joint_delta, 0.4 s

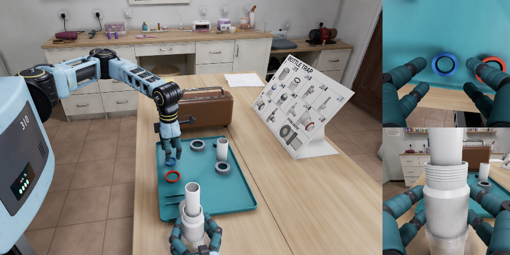R joints 37 49 -61 88 -23 59 163, 451 -66 91, -2 100 0, 100 2 0, 47, tips 19 -31 131, 19 32 131, -19 32 131, -19 -31 131. L joints 85 66 -93 117 -96 84 -30, 421 257 63, 0 0 -100, 16 -99 0, 47, tips 19 32 131, 19 -32 131, -19 -31 131, -19 31 131. Torso joints 704. Base. Camera 398 -419 608, 12 83 -55, 99 -15 -1

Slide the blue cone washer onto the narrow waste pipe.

R500500500500500500500485t500522494i500463485m500464486r500535487 L455495477487456450501501t500500500i500500500m500499500r500500500 B500500500
